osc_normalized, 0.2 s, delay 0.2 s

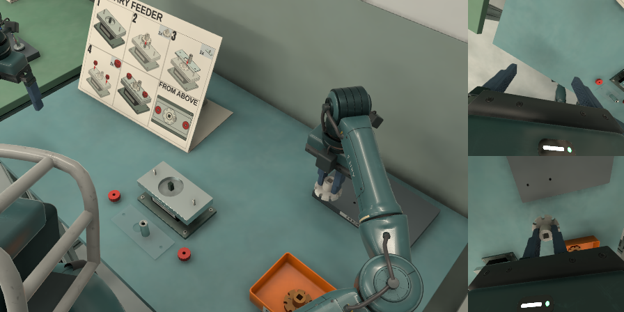R 511 -325 140, 0 0 -100, -39 -92 0, 22. L 473 396 179, 0 0 -100, 0 -100 0, 110. Base. Camera -117 -350 874, 63 23 -74, 35 -94 0

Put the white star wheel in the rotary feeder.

[-0.055, 0.279, -0.005, -0.014, 0.009, 0.014, 0.77, 0.000, 0.000, 0.000, 0.000, 0.000, 0.000, -1.00, 0.000, 0.000, 0.000]
